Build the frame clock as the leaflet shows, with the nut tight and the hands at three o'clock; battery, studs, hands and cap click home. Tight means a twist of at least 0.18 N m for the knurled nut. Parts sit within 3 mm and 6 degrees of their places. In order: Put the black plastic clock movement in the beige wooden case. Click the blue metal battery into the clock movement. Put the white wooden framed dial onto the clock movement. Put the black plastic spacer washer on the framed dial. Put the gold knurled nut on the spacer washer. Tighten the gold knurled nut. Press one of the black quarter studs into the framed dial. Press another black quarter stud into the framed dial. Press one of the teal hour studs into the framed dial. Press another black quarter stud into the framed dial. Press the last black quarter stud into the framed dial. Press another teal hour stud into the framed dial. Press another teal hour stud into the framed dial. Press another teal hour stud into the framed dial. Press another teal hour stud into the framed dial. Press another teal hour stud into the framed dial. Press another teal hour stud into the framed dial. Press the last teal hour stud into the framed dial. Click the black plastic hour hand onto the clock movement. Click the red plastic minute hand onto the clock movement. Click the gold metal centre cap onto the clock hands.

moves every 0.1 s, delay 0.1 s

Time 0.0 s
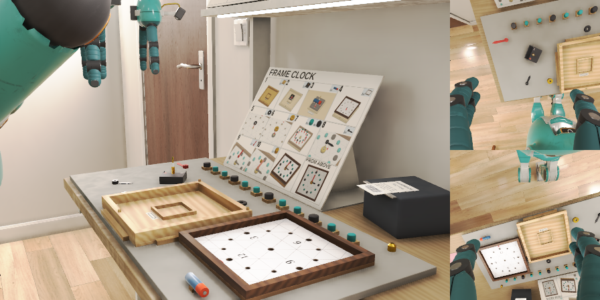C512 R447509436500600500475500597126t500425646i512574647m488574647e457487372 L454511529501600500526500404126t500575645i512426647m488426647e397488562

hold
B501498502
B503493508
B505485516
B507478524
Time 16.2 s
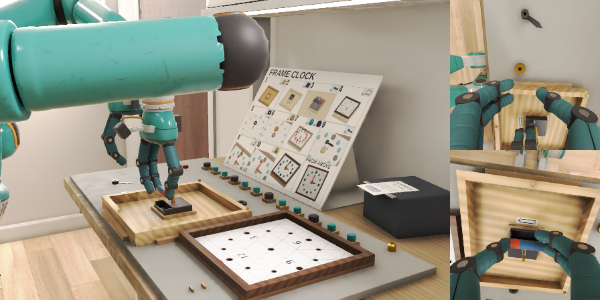C512 R467564463501600499439501579038t500472645i512522645m488532647e499501396 L448555493500600500588500547031t500524645i512476647m488476647e399476546

R500504499i500499500m500488498e501499498
hold
R500499500
R500500500
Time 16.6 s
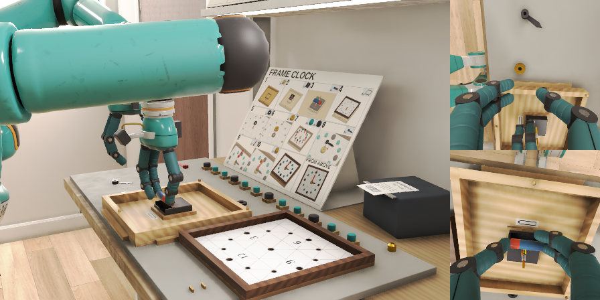C512 R468567463501600500439501579037t500472645i512521645m488532647e499502396 L448555493500600500588500547031t500524645i512476647m488476647e399476546

R500502499500499501500
R500504498500498501500
R500505499
R500505500
R500506500
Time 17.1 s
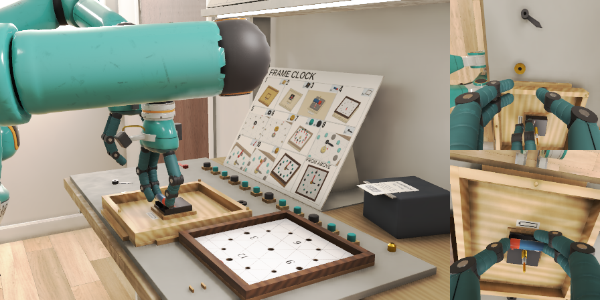C512 R467568463500600500438500578037t500472645i512520645m488532647e499503396 L448555493500600500588500547031t500524645i512476647m488476647e399476546

R500506500
hold
R500500500
hold
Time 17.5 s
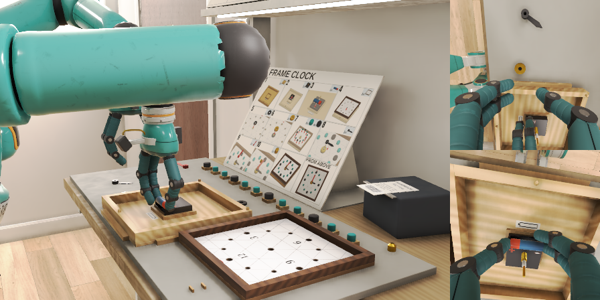C512 R467570463500600500438500578037t500472645i512520645m488532647e499504396 L448555493500600500588500547031t500524645i512476647m488476647e399476546

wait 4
Rt500505499m500492498
Rt500501500m500499500
R500500500t500499500i500501500m500501500
Rt500497500i500503500m500502500
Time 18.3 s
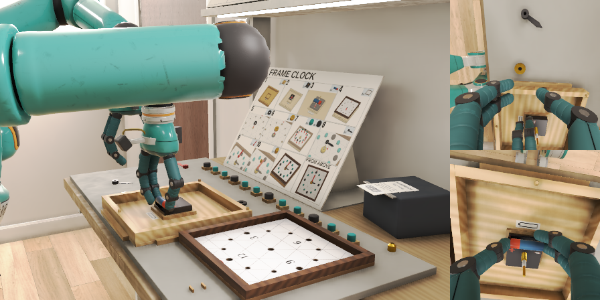C512 R467570463500600500438500578038t500471645i512520645m488533647e499504396 L448555493500600500588500547031t500524645i512476647m488476647e399476546

Rt500496500i500505500m500503500
Rt500493500i500510501m500506500
Rt500492500i500512501
Rt500495500i500510501m500501499
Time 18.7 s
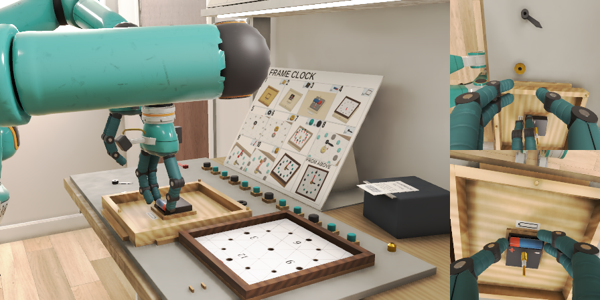C512 R467570463500600500438500578048t500466645i512527645m488537647e499504396 L448555493500600500588500547031t500524645i512476647m488476647e399476546

Rt500498500i500507501
hold
Rm500499500
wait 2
R500499500
R500497500
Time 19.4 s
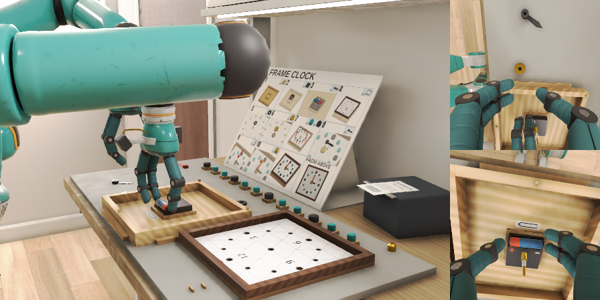C512 R467570463500600500438500578056t500463645i512535647m488536646e499504396 L448555493500600500588500547031t500524645i512476647m488476647e399476546

R500492501
R497490505
R491494515501500499500
R487499522
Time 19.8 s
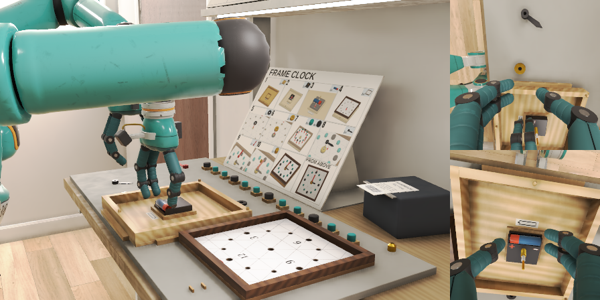C512 R467567464500600500438500578056t500463645i512535647m488536646e499502397 L448555493500600500588500547031t500524645i512476647m488476647e399476546

R488501521500500500500
R491503515
R495504508
R499504502
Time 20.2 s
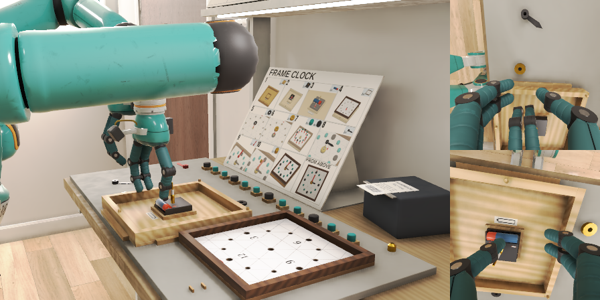C512 R462567472500600500438500578056t500463645i512536647m488536646e496503406 L448555493500600500588500547031t500524645i512476647m488476647e399476546

hold
hold
R500502500
R500503500
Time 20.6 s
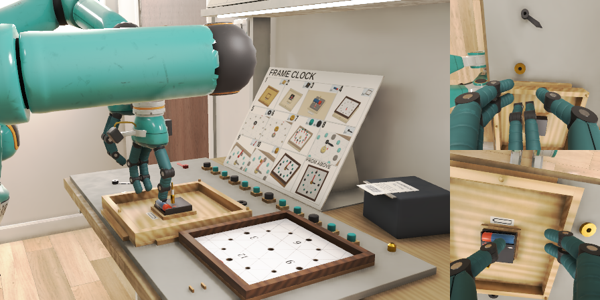C512 R462568473500600500438500578055t500463645i512536647m488536646e496504406 L448555493500600500588500547031t500524645i512476647m488476647e399476546

R500505500
R500507500
R499508500t500499501
R499508500
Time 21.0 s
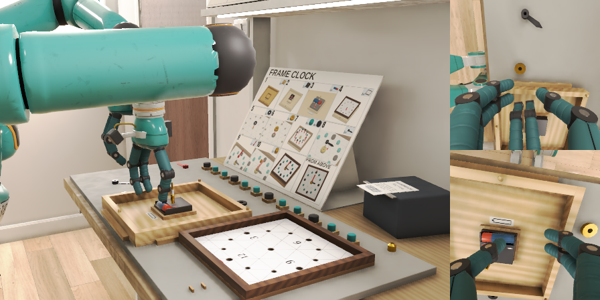C512 R462569473501600500438500578055t500463645i512536647m488536646e495504406 L448555493500600500588500547031t500524645i512476647m488476647e399476546

R500509499
R500508499
R500500500500500500500
R500500500500500501500
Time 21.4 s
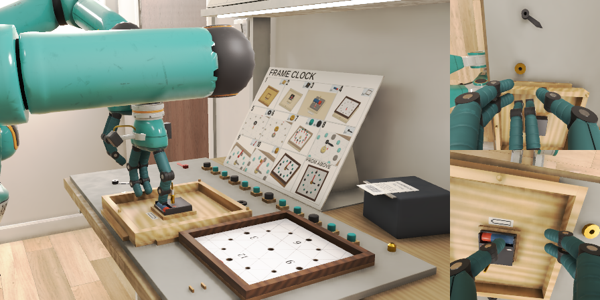C512 R462570473502600500438501578056t500463645i512536647m488536646e495505407 L448555493500600500588500547031t500524645i512476647m488476647e399476546

hold
hold
hold
hold
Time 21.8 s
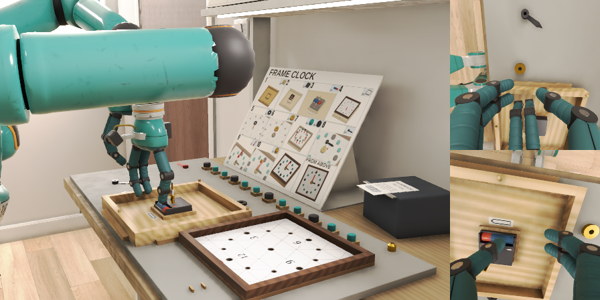C512 R462569473501600499438501578056t500463646i512536647m488536646e495505407 L448555493500600500588500547031t500524645i512476647m488476647e399476546

R500500499501500501500
R501495499t500501500
R501488499501500502500
R500477500
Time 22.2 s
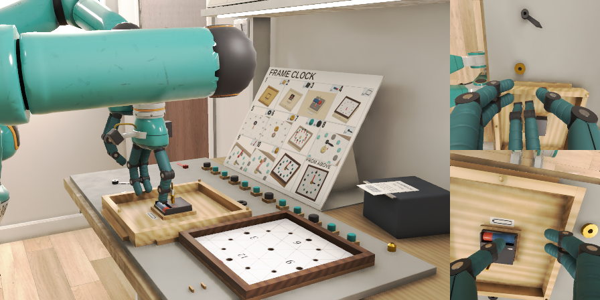C512 R462569472500600500438500578056t500463646i512536647m488536646e496504406 L448555493500600500588500547031t500524645i512476647m488476647e399476546

R501471499t500505500i500496500m500496500 L500500499t500496500i500504500m500504500
R507473496501497500500t500512500i500488500m500488500 L503497495t500494498i500506498m500506498
R516479492501492500500t500512500i500488500 L507495488501500499500t500497500i500504500m500504500
R531488484502485501500t500512500i500488500m500488500 L514497473501500498500t500493498i500506498m500506498
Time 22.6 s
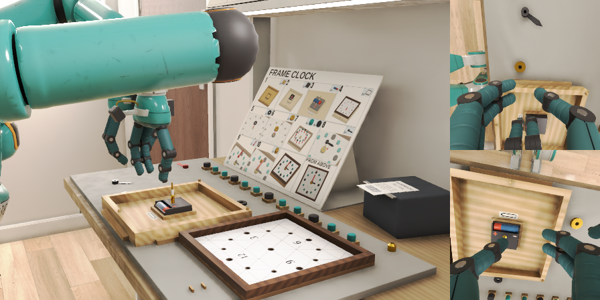C512 R464557471499600502435498576043t500470646i512530647m488530647e496499404 L449555492500600500588500547023t500521645i512480646m488480646e400476545

R544496477502478502500t500506500i500495500m500495500 L521499459501500497500t500487496i500511497m500511497
R552501472502474503500t500504500i500495500m500495500e510505455 L526500450502500497500t500499500i500502500m500502500e545495463
R555502472502473503500t500503499i500498500m500498500e507504457 L528500446502500496500t500505502i500496501m500496501e545493456
R556501472502472503500t500508498i500494499m500495499e504505462 L529501445502500496500i500493502m500493502e542495452
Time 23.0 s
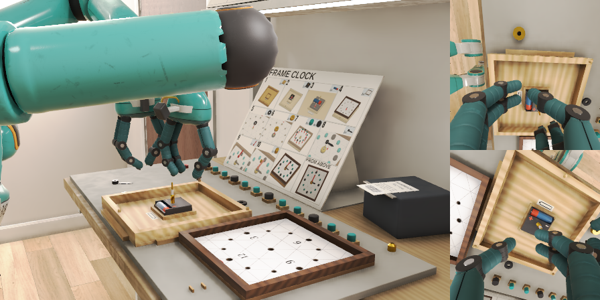C512 R483555461494600504414493551026t500478646i512521647m488522646e500500388 L459554474504600502588495547010t500514643i512486645m488487645e414474535

R555501471502471503500t500501500i500499500m500498500e502504468 L529501445502500496500
R555502471501471503500t500499500 L528500445502500496500
R556501471501471503500 L528500445502500496500
R556501472500472504500 L529500445502500496500
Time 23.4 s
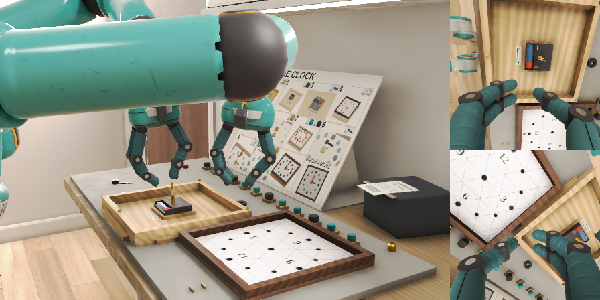C512 R507556448487599502401487511021t500481645i512519646m488520646e501502374 L471554450510599506588489547022t500520645i512481646m488481646e431473512

R556502472500472503500 L529501445501500495500
R554510473499472503500 L528507446501500495500
R550517475499473502500 L526516449502500496500
R538526481499479502500 L521526460501500496500
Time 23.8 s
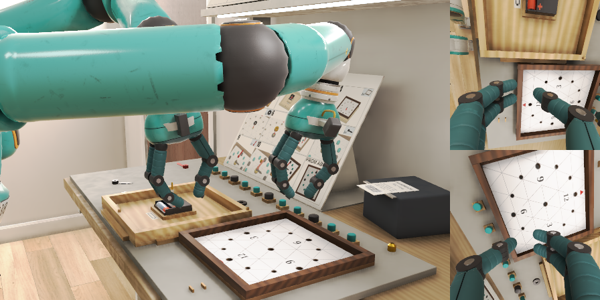C512 R530558436481598496406480471023t500480645i512519647m488520646e502504374 L484556426515598509587483546023t500520645i512481646m488481646e441477488

R526531487499486501500 L515531474501500497500
R513523495499493499500 L508522488
R504510500 L502510496
hold
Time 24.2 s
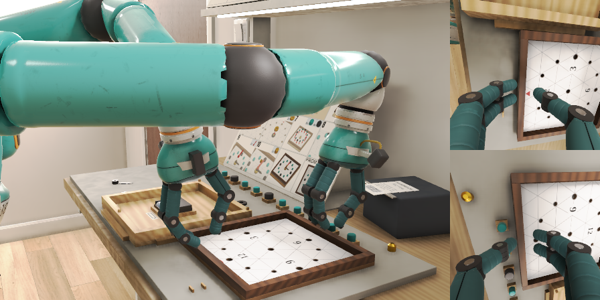C512 R540568431480598492413479456023t500480645i512519647m488520646e502510380 L489566416518598510586479546023t500520645i512481646m488481646e444486473

hold
R500500500500500500500 L501500501
hold
hold
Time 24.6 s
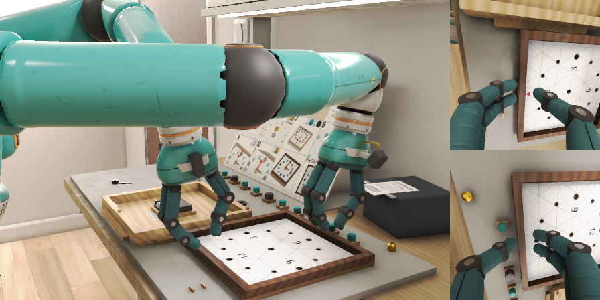C512 R540568431481598492413479456023t500480645i512519647m488520646e502510380 L489566416518598510586479546023t500520645i512481646m488481646e444486473

R499502503499499500500 L500504500
R498504505499499499500 L501509500499500500500
R498510504 L501514501
R499515501e501503501 L501516500
